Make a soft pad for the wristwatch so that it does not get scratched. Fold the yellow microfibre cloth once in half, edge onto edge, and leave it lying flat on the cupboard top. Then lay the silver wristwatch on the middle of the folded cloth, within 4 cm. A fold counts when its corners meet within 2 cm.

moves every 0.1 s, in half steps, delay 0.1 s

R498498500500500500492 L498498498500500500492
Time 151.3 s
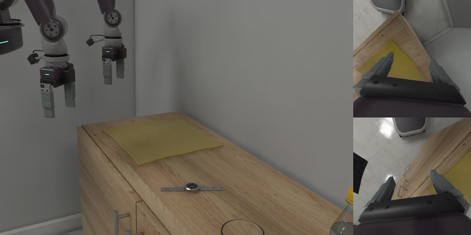C519 R421585510500600500530500596094e383469505 L445586604501600500529500596094e415465599

R501490514500496498500 L510488501500496498500
R508476535500488496486 L530474506500488494478
R516458559500478494500 L551458511499478490500
R523446580499472492486 L567446514499472488464
R524442588499470492500 L577440515499470488500
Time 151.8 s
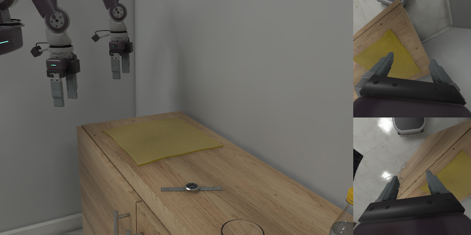C519 R424579519504600500518499598059e381466510 L453579606506600500517499599094e414463600

R526442590501468492487 L581440515499470486462
R526442590501468492500 L579440515501470486500
R526442588501470492496 L577440515501470486496
R526440590503470492500 L577438515501470486500
R526440590503468492495 L577440515503470486495
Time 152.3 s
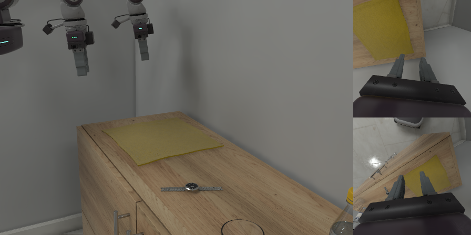C519 R432561547512599501486500599041e376461523 L478561611518598503485500599041e414461600

R526442592505468492500 L579438515505468486500
R524442590505470492496 L577440515505468486496
R525444586505470492500 L573442515505472486500
R521448578503472492500 L567446512505474488500
R516456565502478494500 L555454512505478490500
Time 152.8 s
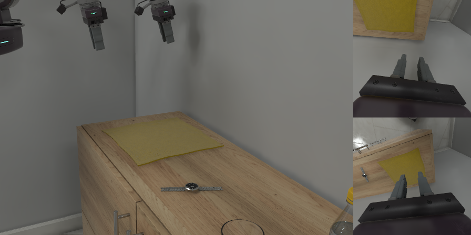C519 R439547569517598508460500592032e376461530 L497547615526596512460499592032e418464598

R513466551502482496500 L542466509503484490500
R506480530502490496500 L524478504502490494500
R501490510502496498500 L508488501
hold
L496496498500500498500
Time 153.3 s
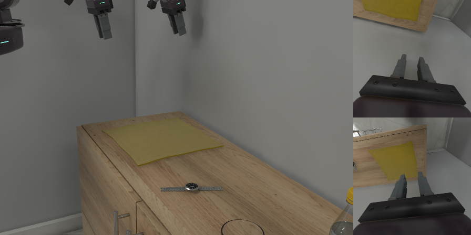C519 R442541579519598511450500587032e377464535 L506541617529594517450500587032e422469598

L496498498
hold
hold
hold
R496498498 L496496498
R494496496 L494494496
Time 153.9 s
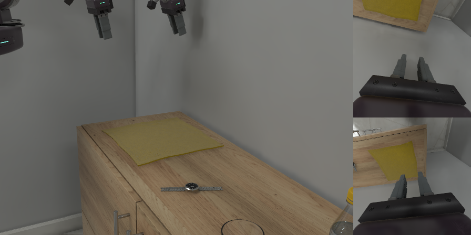C519 R442541579519598511450500587032e377464535 L506541617530594517450500587032e422469598

hold
R494498498 L494496498
hold
hold
hold
R498502498 L496502498
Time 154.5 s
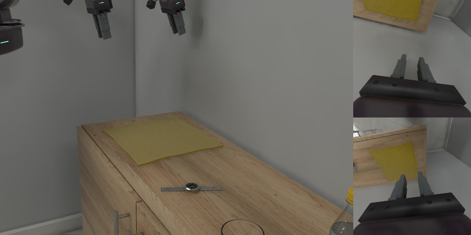C519 R442541579519598511450500587032e376464535 L505541616530594517450500587032e421469598

R496510498e502516500 L496510498e504516500
R496518498e502526500 L496518498e502528500
R498526498e502534500 L496526498e502536500
R498534498e502540500 L498532500e502540502
R496542498e502544502 L498542500e504544502
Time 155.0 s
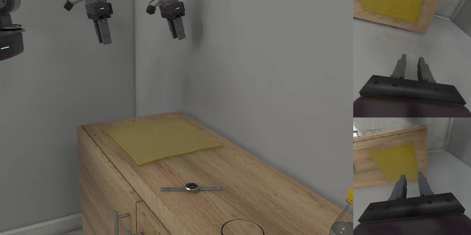C519 R442547578519598511450500587032e376468535 L505546616530594517450500587032e421473598

R496548500e504546502 L496548498e504546500
R496546500e504544502 L496544498e504546500
R496540498e502542502 L496538498e502544500
R496536498e502542500 L496534498e502544500
R496538498e502546500 L496536498e502546500
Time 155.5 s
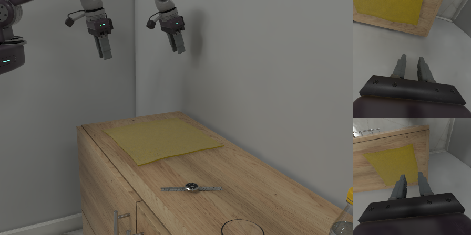C519 R442559579519598511450500587032e377479535 L505559616530594517450500587032e422484598

R496538498e502546500 L498538500e502546502
R498540498e502544502 L498540500e504546502
R498538498e502542502 L496538498e502544500
R498540498e502544500 L496538498e502544500
R496538498e502544500 L496536498e502544500
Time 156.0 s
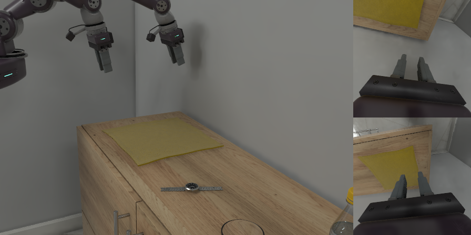C519 R442571578519598511450500587032e377491535 L505570616530594517450500587032e422496598

R496540500e502544502 L496538498e502546500
R496538500e502544502 L496538498e502546500
R498540498e502546500 L498540500e504546502
R498538498e502544500 L498538500e504544502
R498536498e502540500 L498534498e502542500
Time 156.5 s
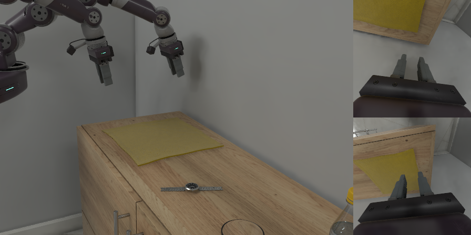C519 R442583578519598511450500587032e377505535 L505583616530594517450500587032e422509598

R496534500e502540500 L496532498e502542500
R496536498e502542500 L496536498e502542500
R496538498e502542500 L496540500e502544500
R498538498e502542502 L498538500e502544500
R498538500e502542502 L498536498e502544500
